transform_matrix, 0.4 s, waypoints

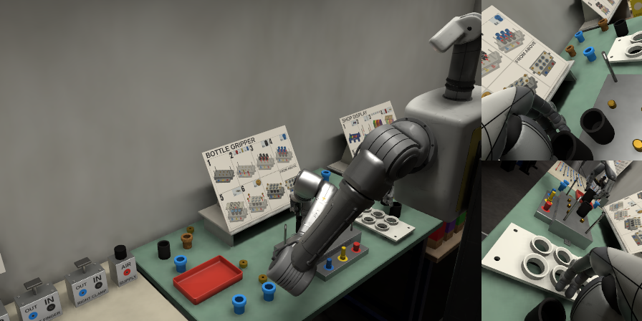R 393 -417 71, 0 1 -100, 27 96 1, 56, tips 13 15 134, 26 86 135, 7 87 135, -11 44 71. L 477 60 139, 0 0 -100, -81 58 0, 36, tips 14 -24 134, 26 -76 135, 7 -76 135, -11 -46 60. Base. Camera -430 1126 1016, 69 -59 -42, -66 -75 -1
right matrix: -0.963 0.271 0.000 0.393 0.271 0.963 0.007 -0.417 0.001 0.007 -1.000 0.071; gripper: 0.056; thumb: 0.013 0.015 0.134; index: 0.026 0.086 0.135; middle: 0.007 0.087 0.135; ring: -0.011 0.044 0.071
left matrix: -0.581 -0.814 -0.002 0.477 -0.814 0.581 -0.003 0.060 0.003 0.000 -1.000 0.139; gripper: 0.036; thumb: 0.014 -0.024 0.134; index: 0.026 -0.076 0.135; middle: 0.007 -0.076 0.135; ring: -0.011 -0.046 0.060
base: 0.000 0.000 0.000

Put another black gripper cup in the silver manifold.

right matrix: -0.960 0.279 0.009 0.391 0.279 0.960 -0.001 -0.416 -0.009 0.002 -1.000 0.049; ring: -0.011 0.043 0.071
left matrix: -0.588 -0.809 0.003 0.477 -0.809 0.588 -0.003 0.059 0.001 -0.004 -1.000 0.113; gripper: 0.021; thumb: 0.013 -0.044 0.129; index: 0.025 -0.067 0.133; middle: 0.006 -0.067 0.133
